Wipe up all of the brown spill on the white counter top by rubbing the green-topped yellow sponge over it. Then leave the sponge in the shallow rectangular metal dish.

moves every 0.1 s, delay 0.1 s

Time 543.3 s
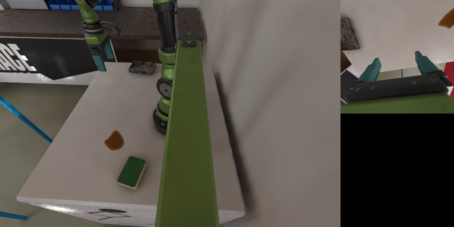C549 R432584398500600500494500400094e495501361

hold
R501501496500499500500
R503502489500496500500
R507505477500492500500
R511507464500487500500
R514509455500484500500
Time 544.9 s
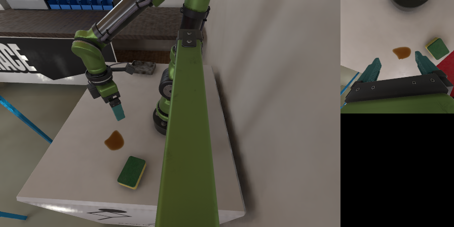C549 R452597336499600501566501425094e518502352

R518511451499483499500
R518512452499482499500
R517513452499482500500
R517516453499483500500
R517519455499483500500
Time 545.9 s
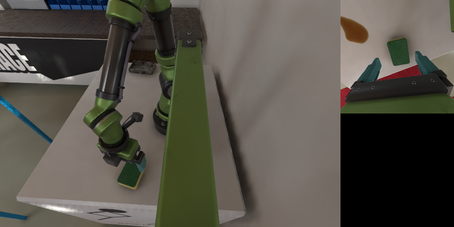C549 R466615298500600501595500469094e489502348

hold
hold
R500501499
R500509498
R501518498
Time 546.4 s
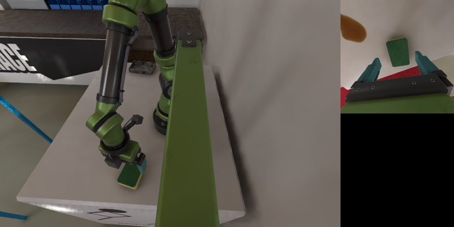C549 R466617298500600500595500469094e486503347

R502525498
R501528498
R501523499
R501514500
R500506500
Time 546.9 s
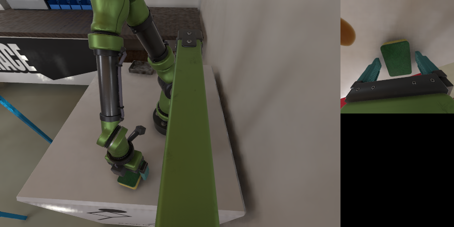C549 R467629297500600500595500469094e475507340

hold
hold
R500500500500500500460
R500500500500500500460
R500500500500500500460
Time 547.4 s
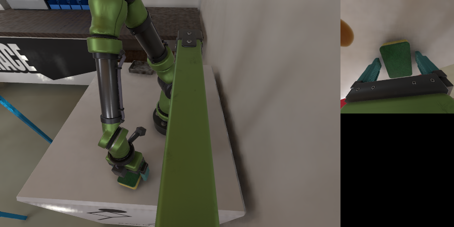C549 R467629297500600500595500469079e475507340

R500500500500500500463
hold
hold
hold
hold
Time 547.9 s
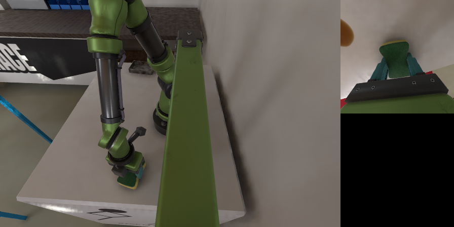C549 R467629297500600500595500469051e475507340

hold
hold
R499494500500502500500
R498487502500505500500
R493479507500509500500
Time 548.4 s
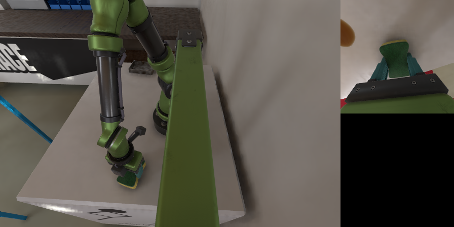C549 R466626298500600500594500466051e477506342

R488475515500513500500
R483483524500515500500
R481496530500514500500
R483505529500513500500
R488508525501511500500
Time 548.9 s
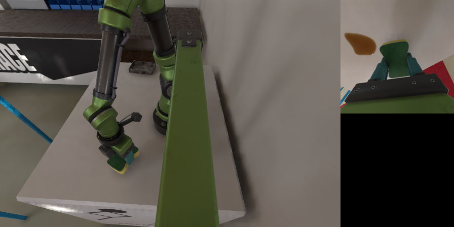C549 R458621311500600500582500442051e486502350

R493507517501507500500
R496505510500504500500
R498503504
hold
R500500500
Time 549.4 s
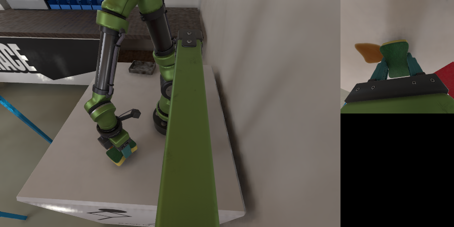C549 R456623315500600500578500438051e485503351

hold
R500501500
R499507501
R497514503
R496517505
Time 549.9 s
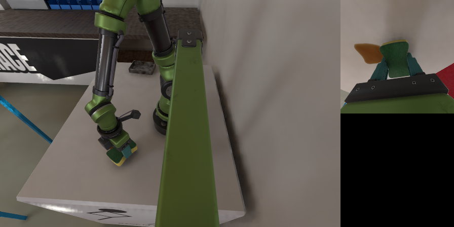C549 R455626316500600500578500438051e481504350

R494515508
R488509514
R481503521
R478502525e492502514
R478501525e492502514
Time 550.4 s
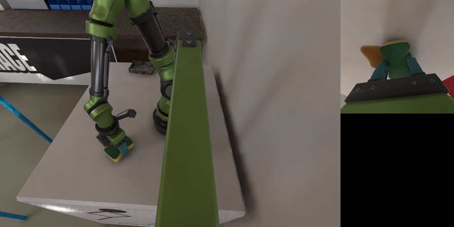C549 R447630325501600499578499438051e475505353

R478501525e493502513
R477501525
R478501526
R478501526
R478501525
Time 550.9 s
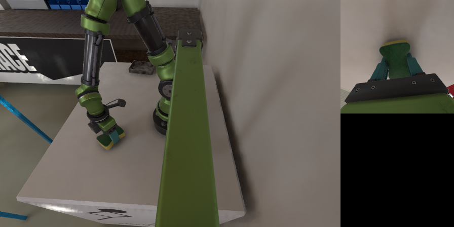C549 R436630338501600499579499438051e471507360

R478499525
R481493522
R486485519
R491479515
R495477513
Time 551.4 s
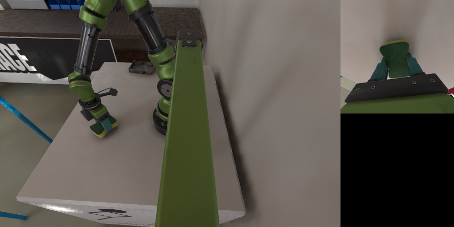C549 R429623348500600500578499438051e474506365

R497482510
R499489506
hold
R500499501
hold
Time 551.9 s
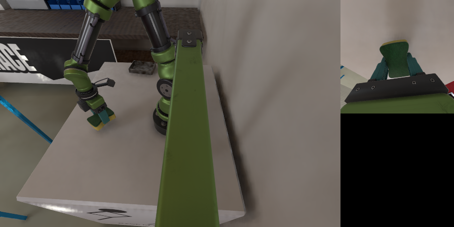C549 R428619350500600500578500438051e479504364

hold
R502498507500502500500
R504495516500505500500
R508492530500509500500
R511489541500512500500
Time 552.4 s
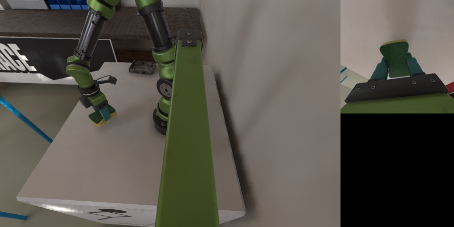C549 R431617360500600500572500431051e483503364

R512489548500513500500
R513491550500514500500
R514494551501515500500
R514496552501515500500
R513498553500514500500
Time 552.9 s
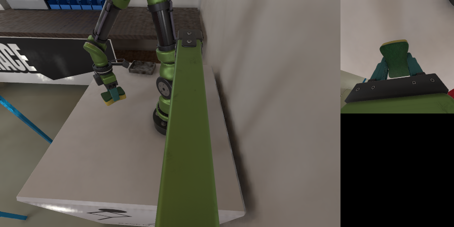C549 R438613387500600500551500414051e490502365

R513500553500514499500
R513500552501514499500
R513500552501515500500
R514500553501515500500
R514500553500514500500
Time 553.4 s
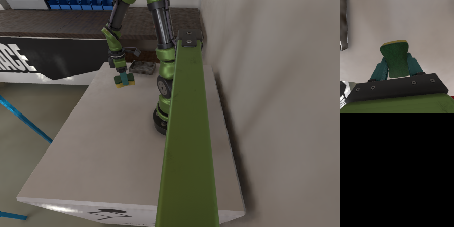C549 R444613413500600500529500404051e488504375

R513500552500514500500e490508520
R513500552501514500500e487509519
R513500552501514500500e488510521
R514500552501515500500e490512524
R513500551500515500500e488514524
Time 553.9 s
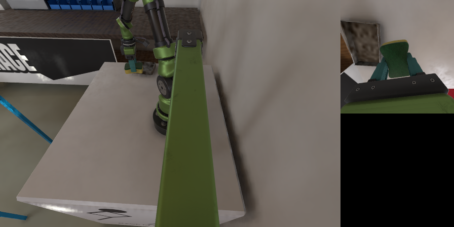C549 R452613441500600500502500400051e483509387

R512501549500513500500e487516525
R510503542501511500500e487516521
R509505533501509500500e489514518
R505505522501506500500
R503505513500504500500
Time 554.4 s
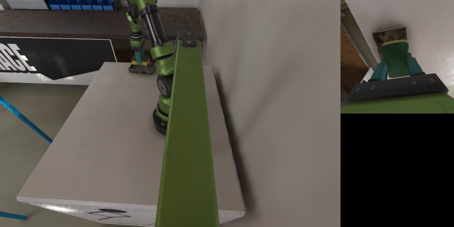C549 R457615461500600500483500401051e477517398

R501503506
R501501502501501500500
hold
hold
R500508499
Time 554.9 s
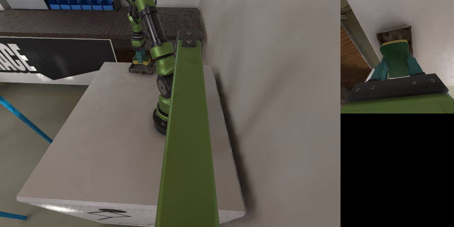C549 R457616462500600500481500402051e477518399

R500517499
R500525500
R501528500
R501522500
R500513500500500500518
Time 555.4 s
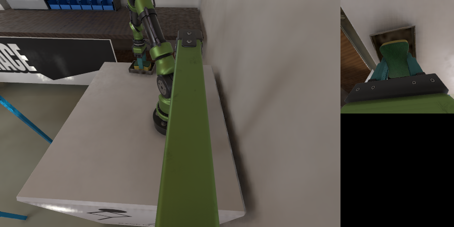C549 R458627462500600500481500402051e475522403

R499506500
hold
hold
hold
hold
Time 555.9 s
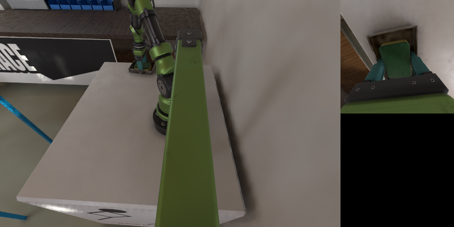C549 R457629462500600500481500402069e474523404

hold
hold
R500493500
R500484500
R500472500
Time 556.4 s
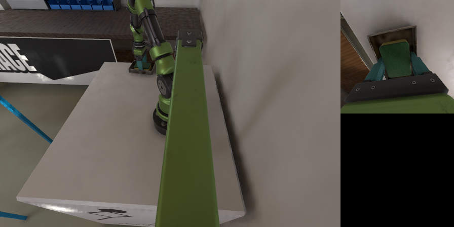C549 R457625462500600500481500402069e475521402

R501464500500500500526
R500458500
R500459500
R500467500
R500477500
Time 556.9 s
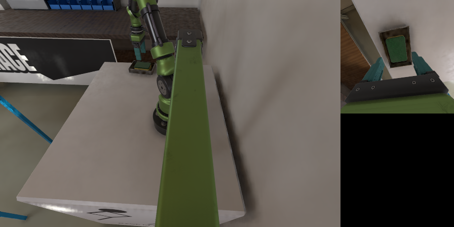C549 R458604462500600500481500402094e479515395

R500488500
hold
hold
hold
R500500500
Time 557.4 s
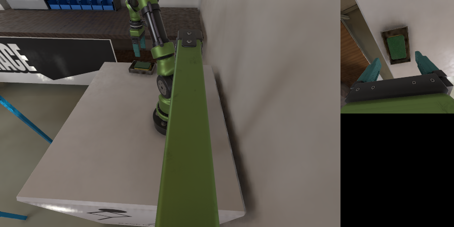C549 R458602462500600500481500402094e479514394

hold
hold
hold
hold
hold
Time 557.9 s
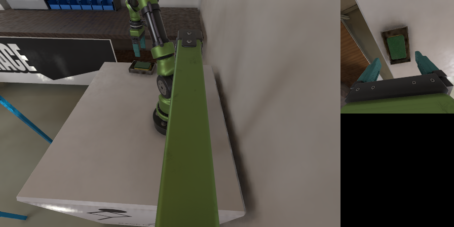C549 R458602462500600500481500402094e479514394

hold
hold
hold
hold
hold
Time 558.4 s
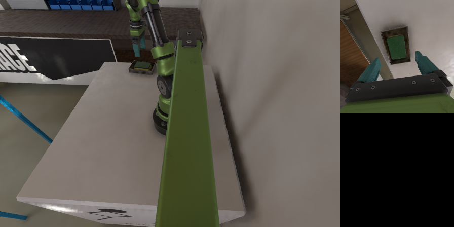C549 R458602462500600500481500402094e479514394

hold
hold
hold
hold
hold
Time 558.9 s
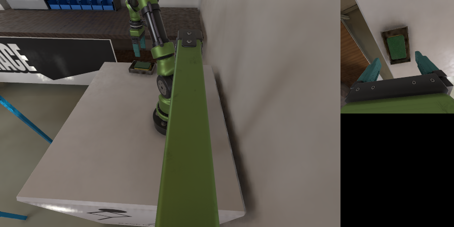C549 R458602462500600500481500402094e479514394

done
